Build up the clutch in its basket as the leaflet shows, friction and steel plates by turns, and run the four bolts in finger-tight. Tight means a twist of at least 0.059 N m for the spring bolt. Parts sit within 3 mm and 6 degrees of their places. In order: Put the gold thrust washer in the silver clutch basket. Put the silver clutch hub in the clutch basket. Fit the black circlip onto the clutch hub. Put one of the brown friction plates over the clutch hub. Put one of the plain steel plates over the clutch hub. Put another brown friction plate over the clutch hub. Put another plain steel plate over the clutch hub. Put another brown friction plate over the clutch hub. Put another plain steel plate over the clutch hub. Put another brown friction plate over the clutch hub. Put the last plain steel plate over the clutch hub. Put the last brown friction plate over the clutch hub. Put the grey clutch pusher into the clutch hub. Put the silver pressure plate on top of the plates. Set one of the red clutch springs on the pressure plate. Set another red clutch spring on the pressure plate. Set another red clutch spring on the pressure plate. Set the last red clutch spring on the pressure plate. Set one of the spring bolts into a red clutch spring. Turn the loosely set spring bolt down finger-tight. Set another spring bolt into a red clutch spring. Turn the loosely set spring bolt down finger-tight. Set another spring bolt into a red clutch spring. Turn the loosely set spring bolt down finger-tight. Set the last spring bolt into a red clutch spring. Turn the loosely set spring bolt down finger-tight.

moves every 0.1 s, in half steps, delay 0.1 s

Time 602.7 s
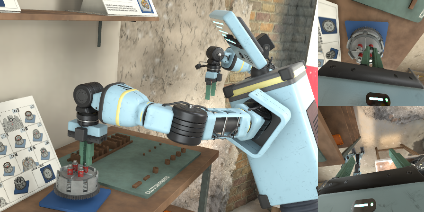C514 R572606750500600500537501593100e644572767 L449623547500600500590500457009e519576515

L500500500500510500500
L500500500500510500500
L500500500500512500500
L500500500500512500500
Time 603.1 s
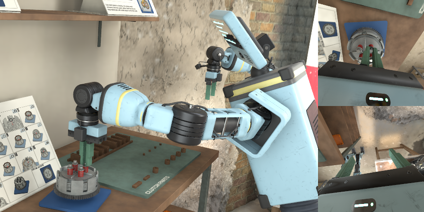C514 R572606750500600500537501593100e644572767 L449623547500600500587500450010e519576515

hold
hold
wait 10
L500500500500500500514
L500500500500500500510
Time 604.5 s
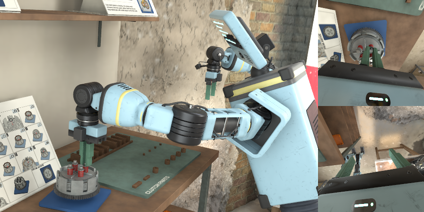C514 R572606750500600500537501593100e644572767 L449623547500600500585500447010e519576515

hold
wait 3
L500498500
L500494500
L500488500
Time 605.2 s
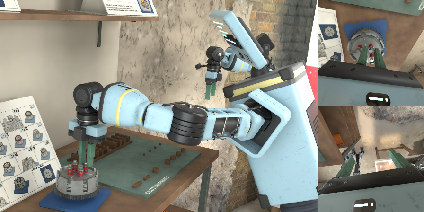C514 R572606750500600500537501593100e644572767 L449623547500600500585500447020e519576515

L500482500500502500505
L502476500
L506470498500500500521
L516470496
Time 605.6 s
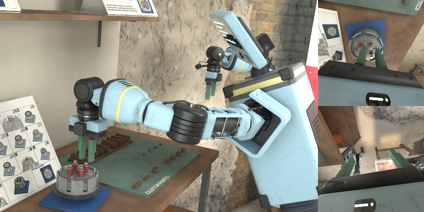C514 R572606750500600500537501593100e644572767 L450618547500600500584500446031e519575516

L526474495500500500523
L536480493
L546486491500500500523
L552490489
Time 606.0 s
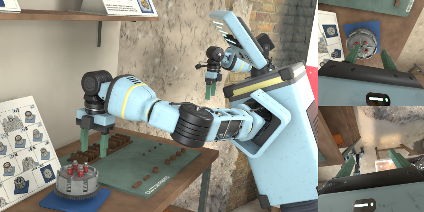C514 R572606750500600499537501593100e644572767 L456613546500600500584500446068e522576512

L552490489500500500523
L552490489
L552490489500500498512
L548490489
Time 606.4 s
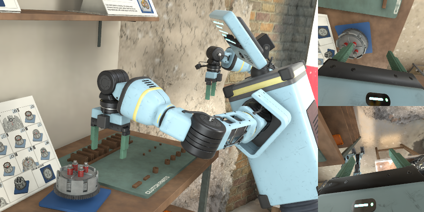C514 R572606750500600499537501593100e644572767 L467611543499600500584501446104e530580506

L544492491
L534494493
L522496496
L510498498
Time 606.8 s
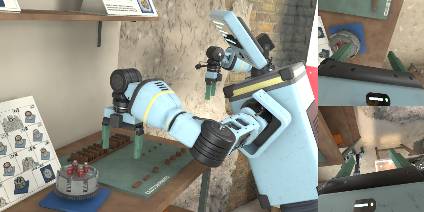C514 R572606750500600499537501593100e644572767 L476609541500600500584500446105e535584502

hold
hold
hold
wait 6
Re496510502 L508502502500500500504e500514500
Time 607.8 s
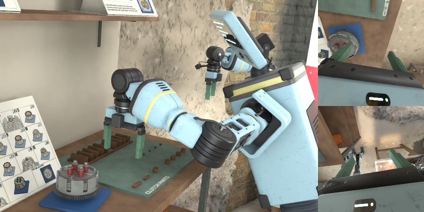C514 R572606750500600500537501593100e644572767 L477609541500600500584500446105e536584502

L516502504
L528502505
L540500507
L548506509
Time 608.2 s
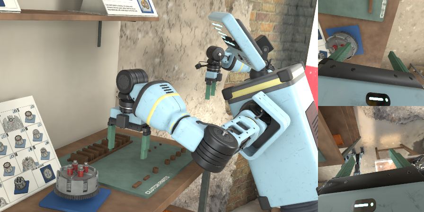C514 R572606750500600500537500593100e644573767 L481610542500600500584500446109e537587501

L550506511
L548504511e524508487
L542504509
L532504507
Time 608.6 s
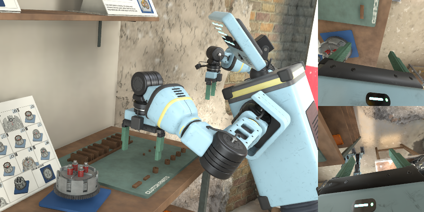C514 R572606750500600500537501593100e644573767 L491610544500600500584500446109e543590498

L522502504
hold
L502500500
hold
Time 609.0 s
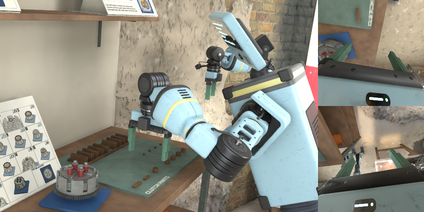C514 R572606750500600500537501593100e644573767 L495611545500600500584500446109e545591497

hold
hold
hold
hold
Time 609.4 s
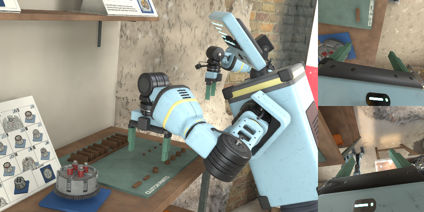C514 R572606750500600500537501593100e644573767 L495611545500600500584500446109e545591497

hold
hold
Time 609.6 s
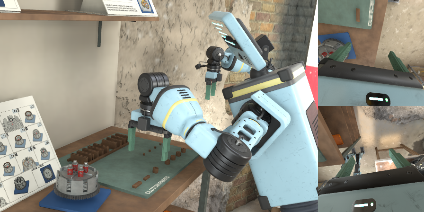C514 R572606750500600500537501593100e644573767 L495611545500600500584500446109e545591497

hold
hold
hold
hold
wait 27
done
